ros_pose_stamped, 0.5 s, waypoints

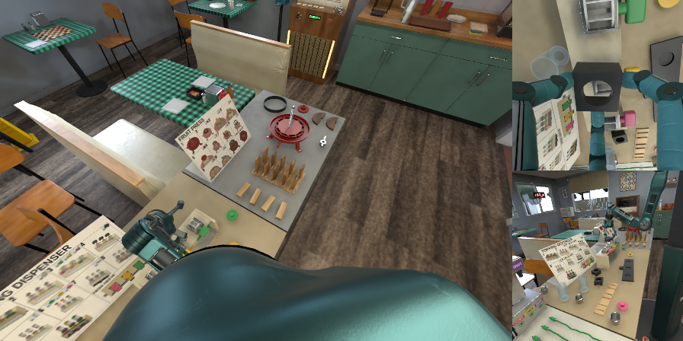R 412 158 211, 0 0 -100, -100 4 0, 54, tips 0 -38 152, 32 19 152, -27 15 151. Base. Head -25 55. Camera 95 -30 924, 52 -24 -82, -42 -91 0
pose: {position: {x: 0.4115, y: 0.1580, z: 0.2115}, orientation: {x: -0.691, y: 0.723, z: 0.000, w: 0.001}}
gripper: {position: 0.0540}
thumb: {thumb_x: 0.0000, thumb_y: -0.0378, thumb_z: 0.1523}
index: {index_x: 0.0324, index_y: 0.0187, index_z: 0.1523}
middle: {middle_x: -0.0265, middle_y: 0.0153, middle_z: 0.1511}
base: {forward: 0.0000, left: 0.0000, turn_left: 0.000}
head: {pan: -0.438, tilt: 0.959}

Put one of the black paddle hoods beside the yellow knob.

pose: {position: {x: 0.3898, y: 0.1686, z: 0.1931}, orientation: {x: -0.733, y: 0.680, z: 0.002, w: 0.003}}
gripper: {position: 0.0393}
thumb: {thumb_x: 0.0000, thumb_y: -0.0263, thumb_z: 0.1493}
index: {index_x: 0.0204, index_y: 0.0047, index_z: 0.1483}
middle: {middle_x: -0.0215, middle_y: 0.0103, middle_z: 0.1491}
